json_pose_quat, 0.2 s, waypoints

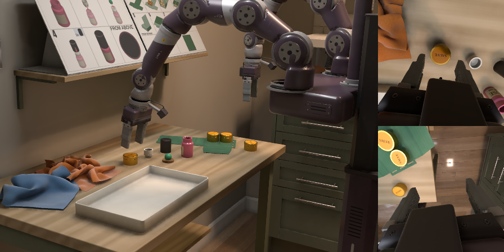R 448 -237 167, 0 0 -100, 28 -96 0, 94. L 541 339 78, 21 1 -98, 8 -100 0, 61. Base. Camera -616 1535 560, 59 -77 -25, -79 -62 3
{"right": {"position": [0.448, -0.237, 0.167], "rotation": [0.002, -0.990, -0.140, -0.001], "gripper": 0.094}, "left": {"position": [0.541, 0.339, 0.078], "rotation": [0.002, -0.994, -0.039, -0.104], "gripper": 0.061}, "base": [0.000, 0.000, 0.000]}

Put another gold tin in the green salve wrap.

{"right": {"rotation": [0.003, -0.990, -0.140, -0.001]}, "left": {"position": [0.544, 0.339, 0.056], "gripper": 0.074}}
